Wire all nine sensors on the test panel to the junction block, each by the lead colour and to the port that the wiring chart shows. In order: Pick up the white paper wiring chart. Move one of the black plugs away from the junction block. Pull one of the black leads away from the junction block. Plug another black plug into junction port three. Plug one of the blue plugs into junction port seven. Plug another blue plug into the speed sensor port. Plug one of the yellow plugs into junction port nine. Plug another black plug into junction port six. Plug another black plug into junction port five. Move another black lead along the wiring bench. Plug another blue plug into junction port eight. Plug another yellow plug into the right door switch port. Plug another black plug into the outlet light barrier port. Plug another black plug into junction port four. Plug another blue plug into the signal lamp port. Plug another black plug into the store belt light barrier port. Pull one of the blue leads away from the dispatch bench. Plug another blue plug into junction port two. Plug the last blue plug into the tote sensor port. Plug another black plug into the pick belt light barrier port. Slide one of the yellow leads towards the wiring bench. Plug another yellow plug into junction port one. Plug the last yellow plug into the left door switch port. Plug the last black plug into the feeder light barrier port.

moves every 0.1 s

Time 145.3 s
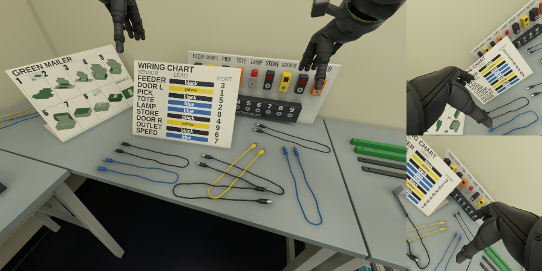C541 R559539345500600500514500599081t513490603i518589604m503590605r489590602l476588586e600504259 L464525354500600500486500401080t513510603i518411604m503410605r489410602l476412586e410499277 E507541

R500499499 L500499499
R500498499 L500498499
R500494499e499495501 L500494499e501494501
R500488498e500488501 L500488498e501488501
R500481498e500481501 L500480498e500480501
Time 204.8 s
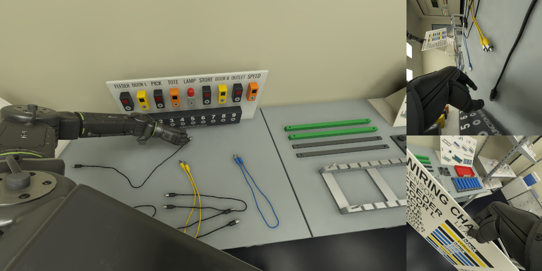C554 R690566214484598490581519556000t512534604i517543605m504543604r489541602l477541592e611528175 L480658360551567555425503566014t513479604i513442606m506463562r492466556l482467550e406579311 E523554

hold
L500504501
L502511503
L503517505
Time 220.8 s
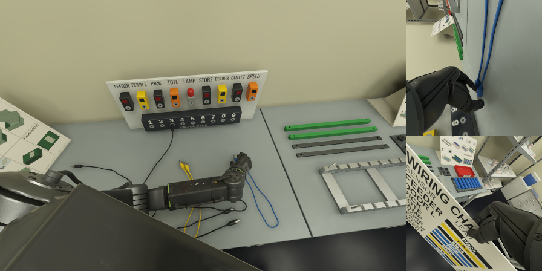C554 R689566214484598490581519556000t513533604i518543605m503542604r490540602l477541592e611528175 L535667336475567570407503464013t513479604i513442605m505464562r491466555l482467550e451623283 E523554

L506502503
L505502501
L501503500
L498503499
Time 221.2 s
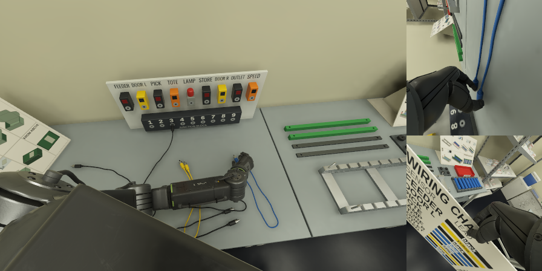C554 R689566214484598490581519556000t513533604i518543605m503542604r490540602l477541592e610528175 L537668337475567570407503464013t513479604i513442605m505464562r491466555l482467550e453623284 E523554

L496504499
L496503499
hold
hold
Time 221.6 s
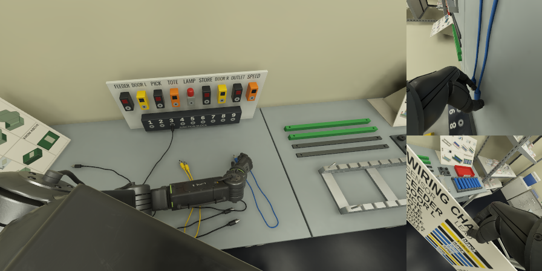C554 R689566214484598490581519556000t513533604i518543605m503542604r490540602l477541592e610528175 L536669336475567570407503464013t513479604i513442605m505464562r491466555l482467550e453623283 E523554

hold
L499499499
hold
hold
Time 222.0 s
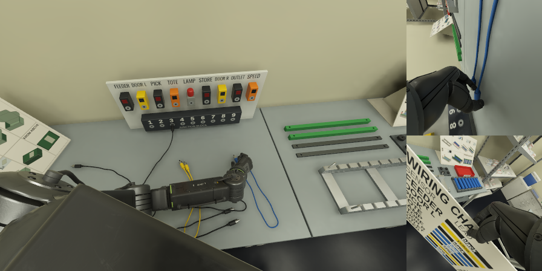C554 R689566214484598490581519556000t513533604i518543605m503542604r490540602l477541592e610528175 L536669336475567570407503464013t512479604i513442605m505464562r491466555l482467550e453624283 E523554

L498499499t500498500i500502500
Lt500495500i500504500
Li500504500
Lt500496500i500504500
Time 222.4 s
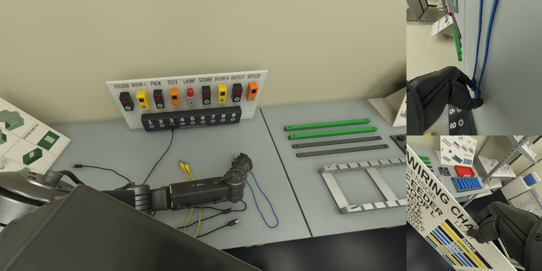C554 R689566214484598490581519556000t513533604i518543605m503542604r490540602l477541592e610528175 L536669336475567570407503464007t513475604i513445605m505464562r491466555l482467550e453624283 E523554

Lt500496500i500504500
Lt500496500i500504500
Lt500496500i500505500
Lt500499500i500501500
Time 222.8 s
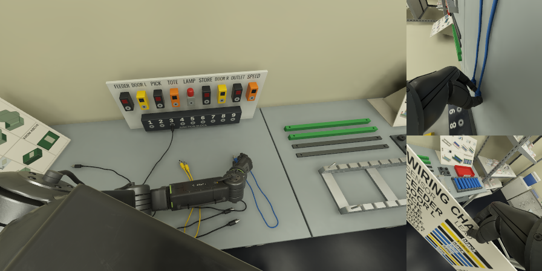C554 R689566214484598490581519556000t513533604i518543605m503542604r490540602l477541592e610528175 L536669336475567570407503464003t513472605i513449606m505464562r491466555l482467550e453624283 E523554

Lt501495498i501506498m500500499r500500499
Lt501490496i502510496m500500497r500500497l500500498
Lt501487495i502513495
Lm500500497
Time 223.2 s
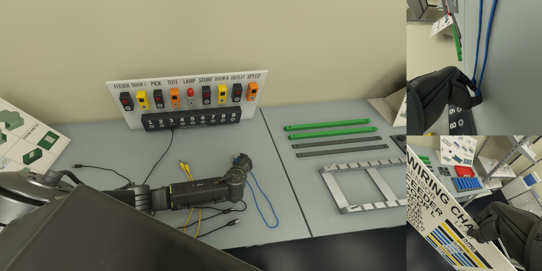C554 R689566214484598490581519556000t513533604i518543605m503542604r490540602l477541592e610528175 L536669336475567570407503464002t513471604i513450605m505463560r491466553l482467548e453624283 E523554

Lt501487496m500500497r500500498l501500498
Lr500500498
Lm500500497r500500498l501500498
hold
Lm500500497r500500498l500500498
L499494499
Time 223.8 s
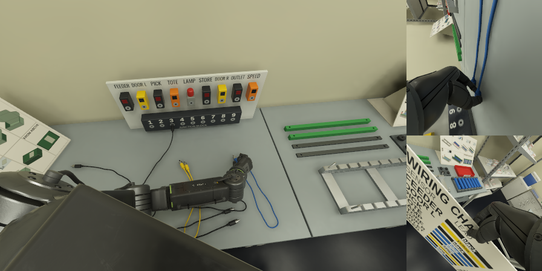C554 R689566214484598490581519556000t513533604i518543605m503542604r490540602l477541592e610528175 L536669336475567570407503464002t513471604i513450605m505463555r492466550l482467545e453624283 E523554

L499484499
L499474499m500499498r500499498l500499499
L498470500
L498475500
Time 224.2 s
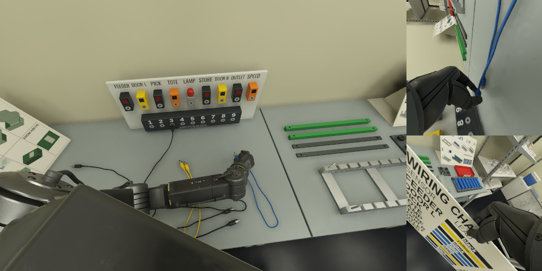C554 R689566214484598490581519556000t513533604i518543605m503542604r490540602l477541592e610528175 L536661336475567570407503464002t513471604i513450605m506462553r492465548l482466544e451623284 E523554

L498485500
L499493500r500499499l500499499
hold
hold
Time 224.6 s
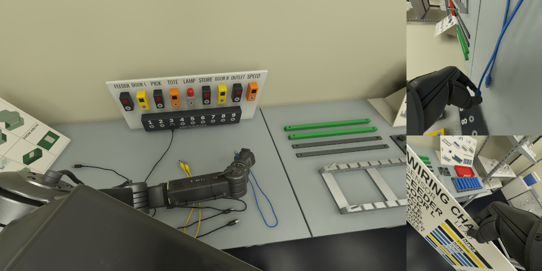C554 R689566214484598490581519556000t513533604i518543605m503542604r490540602l477541592e610528175 L536658336475567570407503464002t513471604i513450605m506462553r492464547l482465543e451623284 E523554

hold
L493499508500502500500
Rt500530483i498479488r501494496 L486498517500504500500
L476498531500507500500e475489523
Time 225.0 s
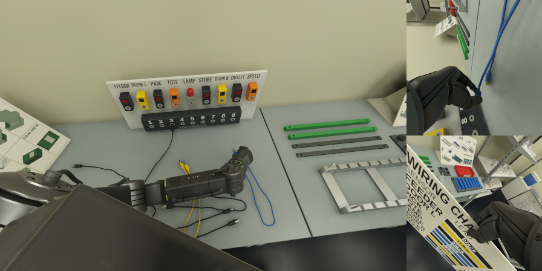C554 R689566214484598490581519556000t513533604i517543605m503542604r490540602l477541592e610528175 L534658340477567571406502467002t513471604i513450605m506462553r492464547l482465543e449622286 E523554

L469498541500509500500e468483530
L465498548499510501500
L463497551499511501500
Rr501496498 L463496551499511501500
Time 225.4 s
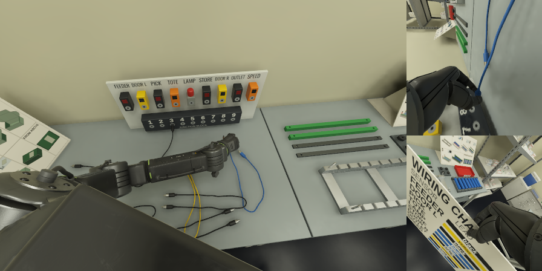C554 R689566214484598490581519556000t513533604i517544605m503542604r490540601l477541592e611528175 L523658356485567572402501478002t513471604i513450605m506462553r492464547l482465543e438616296 E523554

L464496549500511500500
L470497541500509500500
L476498531500507500500
L485498518
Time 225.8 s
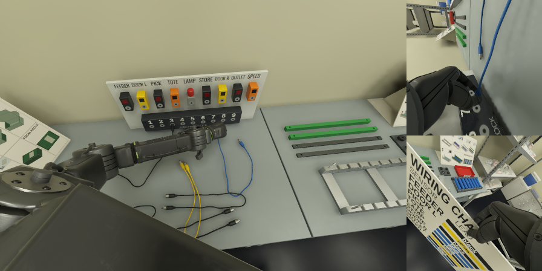C554 R689566214484598490581519556000t513533604i517544605m503542604r490540602l477541592e611528175 L515657368491567574401500488002t513471604i513450605m506462553r492464547l482465543e430607304 E523554

hold
hold
hold
hold
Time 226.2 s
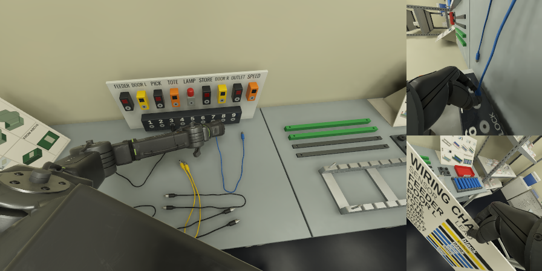C554 R689566214484598490581519556000t513533604i517544605m503542604r490540602l477541592e611528175 L513657371492567574401500489002t513471604i513450605m506462553r492464547l482465543e429606306 E523554

hold
hold
L499500502
L499500504
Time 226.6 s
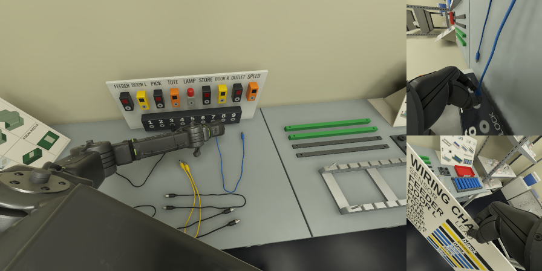C554 R689566214484598490581519556000t513533604i517544605m503542604r490540602l477541592e611528175 L513657371492567574401500489002t513471604i513450605m506462553r492464547l482465543e429606306 E523554

L499500506
L498500505
L498500505
L498499505
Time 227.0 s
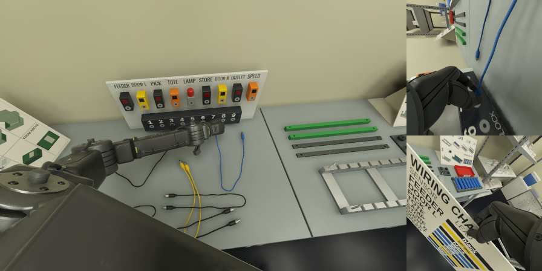C554 R689566214484598490581519556000t513533604i517544605m503542604r490540602l477541592e611528175 L513657373492567574401500489002t513471604i513450605m506462553r492464547l482465543e430605306 E523554

L498499505
L498499505
hold
hold
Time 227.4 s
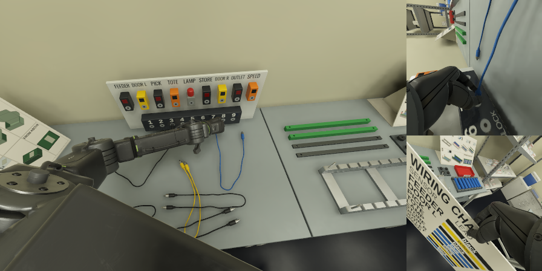C554 R689566214484598490581519556000t513533604i517544605m503542604r490540602l477541592e611528175 L513657374492567574401500490002t514471604i513450605m506462553r492464547l482465543e430605308 E523554

hold
Lt501484494i503514494
Rt499530483r501497498 L497500502t502474488i505524488m500500501r500500501
L496500505t503469484i506528484
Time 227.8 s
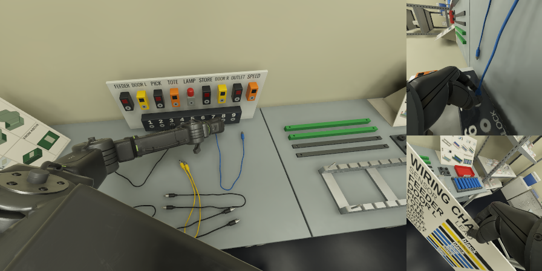C554 R689566214484598490581519556000t512533604i517544605m503542604r490540602l477541592e611528175 L513657374492567574401500490001t514470604i514451605m506462553r492464547l482465543e430605308 E523554

L495500507i505528484r500499500
L494501510
L494501511t502470484i506529484m500500499
L494501510
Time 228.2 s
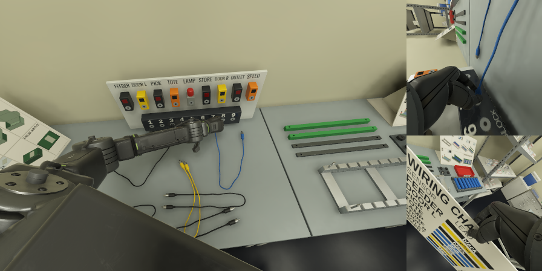C554 R689566214484598490581519556000t512534604i517544605m503543604r490541602l477541592e610528176 L513657376493567574401500490001t515470604i514450605m506462553r492464547l482465543e430604309 E523554

hold
L495501508
Rr500497499
hold
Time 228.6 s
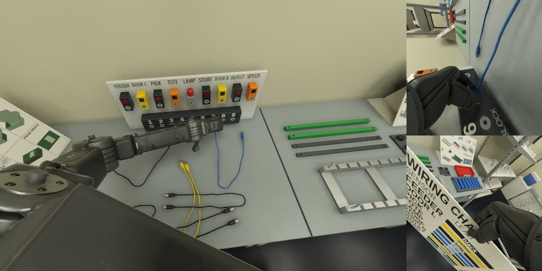C554 R689566214484598490581519556000t512534604i517544605m503543604r490541602l477541592e610528176 L512657377493567573401500490001t514469604i514450605m506462552r492464547l482465543e430604309 E523554

hold
L497501503
Rt500530483r501495498 L498500500
L500500498
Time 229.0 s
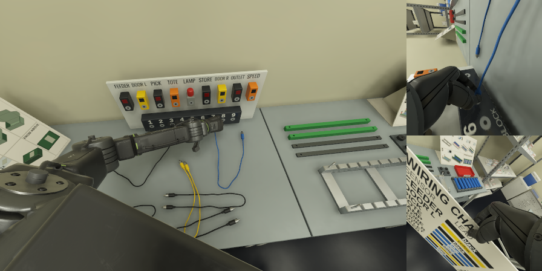C554 R689566214484598490581519556000t512534604i517544605m503543604r490541602l477541592e610528175 L512657376493567574401500490001t513469604i514450605m506462552r492464547l482465543e430604309 E523554

L501500496
hold
hold
L500499497
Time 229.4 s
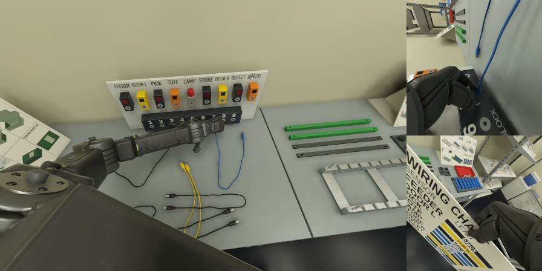C554 R689566214484598490581519556000t512534604i517544605m503543604r490541602l477541592e611528175 L513657375492567574401500489001t512469604i513450605m506462552r492464547l482465543e430605307 E523554

hold
hold
hold
L499499500t502484494i503516494
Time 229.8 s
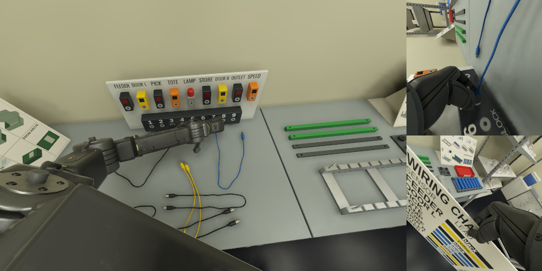C554 R689566214484598490581519556000t512534604i517544605m503543604r490541602l477541592e611528174 L513657375492567574401500489001t512469604i513450605m506462552r492464547l482465543e430605307 E523554

L499499502t500499500i500501500
Lt500501500i500499500
Lt499501500i499499500
Lt500501499i500498499
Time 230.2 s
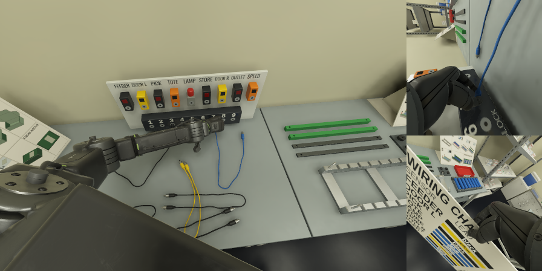C554 R689566214484598490581519556000t512534604i517544605m503543604r490541602l477541592e611528175 L513657376492567574401500489004t513472604i513448605m506462552r492464547l482465543e431605308 E523554

Lt500502500i500497500
Lt500507500i500494500m500501504r500502502l500501502
L498498499t500508500r500501503l501502503
L499492495t500505500i500497500m500500506r500502505l501502505
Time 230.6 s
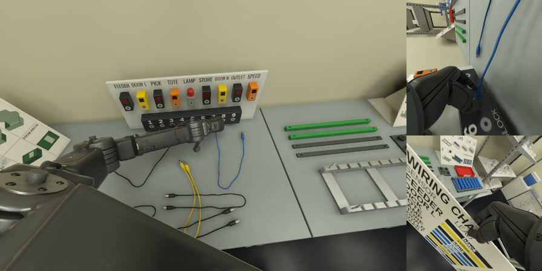C554 R689566214484598490581519556000t512534604i517544605m503543604r490541602l477541592e611528175 L513657376492567574401500489012t513478604i513443605m506463555r492465549l482466544e431604308 E523554

L498485491t500501500m500500505r500501503l500500503
L496479486500501500500m500500505l500500503
L492476481499503500500m500501503r500500502
L482474474497508500500m500500502
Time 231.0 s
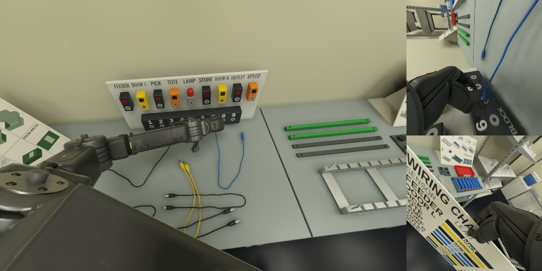C554 R689566214484598490581519556000t512534604i517544605m503543604r490541602l477541592e611528175 L512651372493567574400500491013t513479604i513442605m506464561r492466553l482467548e426603308 E523554

L472473467495513501500l500500501
L463472462494517501500r500500502l500500501
L459472459494518501500
L458472458493519501500
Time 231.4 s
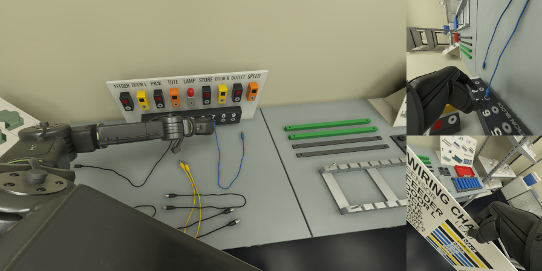C554 R689566214484598490581519556000t512534604i517544605m503543604r490541602l477541592e611528175 L501640358506572570401499510013t513479604i513442605m506463562r492466555l482467550e410590308 E523554

L458472457493519501500
L459472458493519501500
L461473460493518500500
L467477467494515500500
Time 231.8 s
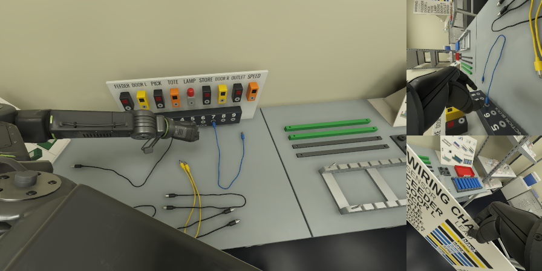C554 R690566214484598490581519556000t512534604i517544605m503543604r490541602l477541592e611528175 L488631344519577561405499532013t513479604i513442605m506463562r492466555l482467550e395570304 E523554

L474483475495512500500
L484490485
hold
hold
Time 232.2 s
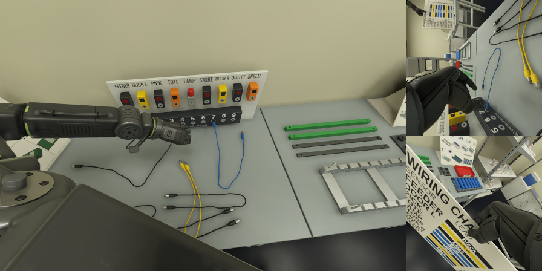C554 R690566214484598490581519556000t512534604i517544605m503543604r490541602l477541592e611528175 L484628339524578557408500539013t513479604i513442605m506463562r492466555l482467550e390561300 E523554

hold
Rt501530483
hold
L503501501
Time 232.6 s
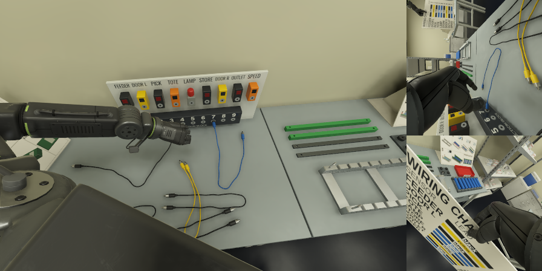C554 R690566214484598490581519556000t512534604i517544605m503543604r490541602l477541592e611528175 L484628339524579557408500539013t513479604i513442605m506463562r492466555l482467550e390561300 E523554

L512504505501498499500
L525509510501496498500
L538514515502493498500
L547518518503492498500
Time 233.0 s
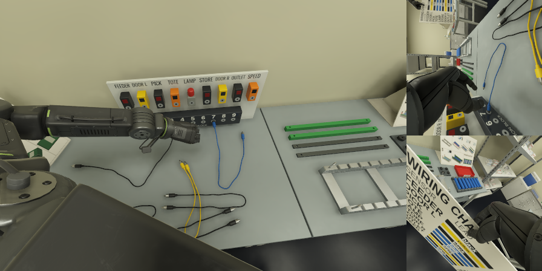C554 R690566214484598490581519556000t512534604i517544605m503543604r490541602l477541592e611528175 L493631343522578559406500535013t513479604i513442605m506463562r492466555l482467550e395568305 E523554

L552520520504491498500
L554522521505491497500
L554523520505490497500e550551513
L553524520505490498500
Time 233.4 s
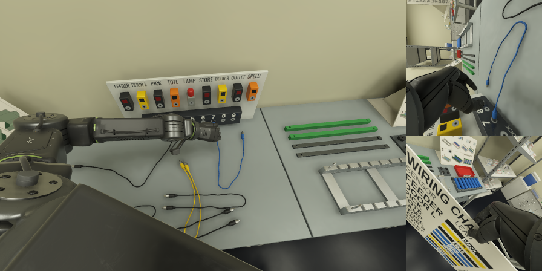C554 R689566214484598490581519556000t512534604i517544605m503543604r490541602l477541592e611528175 L511639350518574564403501525013t513479604i513442605m506463562r492466555l482467550e409585311 E523554

L553525520505491498500
L553527520505491498500
L552528519505491498500
L551529519505491498500
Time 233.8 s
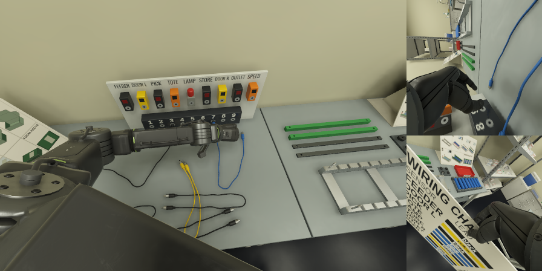C554 R689566214484598490581519556000t512534604i517544605m503543604r490541602l477541592e611528175 L529649358512571570401502515013t513479604i513442605m506463562r492466555l482467550e429599312 E523554

L550529518505492499500
L544526516504493499500
L535521512503494499500
L523514507502496499500
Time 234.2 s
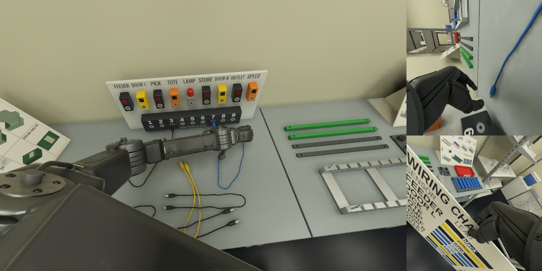C554 R689566214484598490581519556000t512534604i517544605m503543604r490541602l477541592e610528175 L544657363507568573400503507013t513479604i513442605m506463562r492466555l482467550e448608309 E523554

L511507503
hold
L499500500
hold
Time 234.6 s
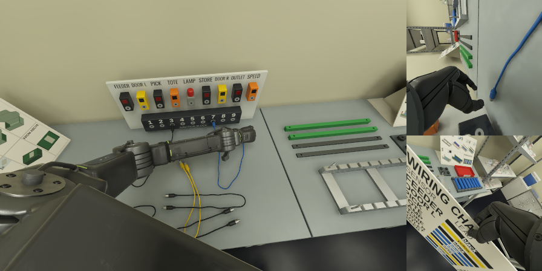C554 R689566214484598490581519556000t512534604i517544605m503543604r490541602l477541592e610528175 L546658364506567574400503506013t513479604i513442605m506463562r492466555l482467550e453609308 E523554

hold
hold
hold
L499499500
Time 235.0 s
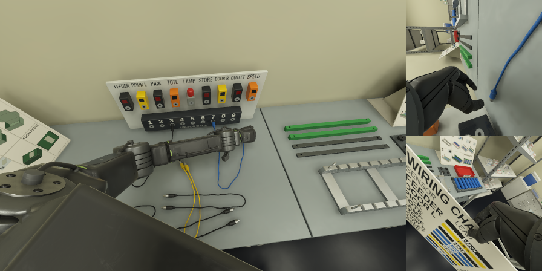C554 R689566214484598490581519556000t512534604i517544605m503543604r490541602l477541592e610528175 L546658364506567574400503506013t513479604i513442605m506463562r492466555l482467550e453609307 E523554

hold
L499498500
hold
hold
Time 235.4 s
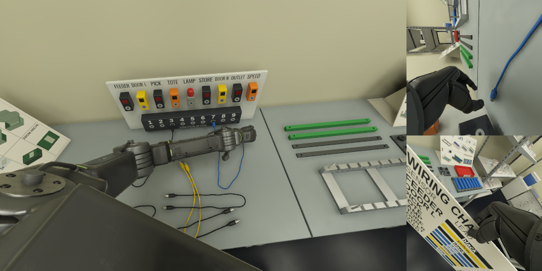C554 R689566214484598490581519556000t512534604i517544605m503543604r490541602l477541592e610528175 L546658364506567574400503506013t513479604i513442605m506463562r492466555l482467550e453609308 E523554

hold
L498507503
L498515507
L498521508501499500500
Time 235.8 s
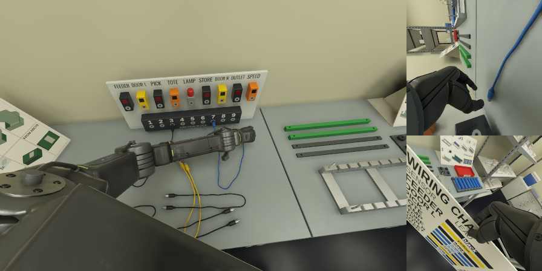C554 R689566214484598490581519556000t512534604i517544605m503543604r490541602l477541592e610528175 L546661366506567574400503506013t513479604i513442605m506463562r492466555l482467550e454609307 E523554

L498521507
L499519504
L498516502500500500500
L499511500
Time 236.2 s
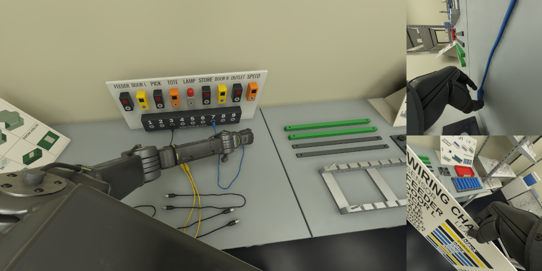C554 R689566214484598490581519556000t512534604i517544605m503543604r490541602l477541592e610528175 L546667367506567574400503505013t513479604i513442605m506463562r492466555l482467550e458611305 E523554

hold
hold
hold
L498499499
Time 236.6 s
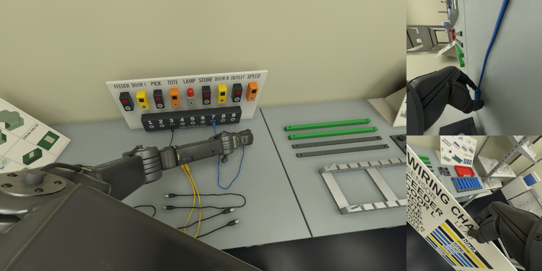C554 R689566214484598490581519556000t512534604i517544605m503543604r490541602l477541592e610528175 L546669367506567574400503505013t513479604i513442605m506463562r492466555l482467550e459611305 E523554

hold
hold
Lt500496500i500504500
Rt502530483r500496498
